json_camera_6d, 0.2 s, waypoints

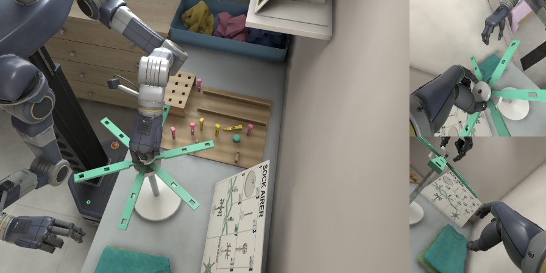R -357 267 814, 54 57 62, 84 -28 -46, 70, tips 15 4 125, 24 89 126, 6 89 125, -10 40 66, -21 39 60. L -164 48 852, -1 53 85, 24 -82 52, 33, tips 14 -13 124, 15 -77 125, 6 -45 62, -10 -42 56, -22 -42 51. Base. Camera 1893, 3 -51 -86
{"right": {"position": [-0.357, 0.267, 0.814], "rotation": [0.088, -0.773, 0.628, 0.839, -0.282, -0.464], "gripper": 0.070, "thumb": [0.015, 0.004, 0.125], "index": [0.024, 0.089, 0.126], "middle": [0.006, 0.089, 0.125], "ring": [-0.010, 0.040, 0.066], "little": [-0.021, 0.039, 0.060]}, "left": {"position": [-0.164, 0.048, 0.852], "rotation": [-0.970, -0.211, 0.121, 0.243, -0.819, 0.519], "gripper": 0.033, "thumb": [0.014, -0.013, 0.124], "index": [0.015, -0.077, 0.125], "middle": [0.006, -0.045, 0.062], "ring": [-0.010, -0.042, 0.056], "little": [-0.022, -0.042, 0.051]}, "base": [0.000, 0.000, 0.000]}

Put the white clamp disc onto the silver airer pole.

{"right": {"position": [-0.357, 0.267, 0.814], "rotation": [0.088, -0.773, 0.629, 0.839, -0.283, -0.464], "gripper": 0.071, "thumb": [0.015, 0.004, 0.125], "index": [0.024, 0.089, 0.126], "middle": [0.006, 0.089, 0.125], "ring": [-0.010, 0.041, 0.066], "little": [-0.021, 0.039, 0.060]}, "left": {"position": [-0.163, 0.049, 0.857], "rotation": [-0.970, -0.211, 0.121, 0.243, -0.819, 0.519], "gripper": 0.018, "thumb": [0.015, -0.025, 0.123], "index": [0.016, -0.065, 0.124], "middle": [0.006, -0.045, 0.062], "ring": [-0.011, -0.042, 0.056], "little": [-0.021, -0.041, 0.052]}, "base": [0.000, 0.000, 0.000]}
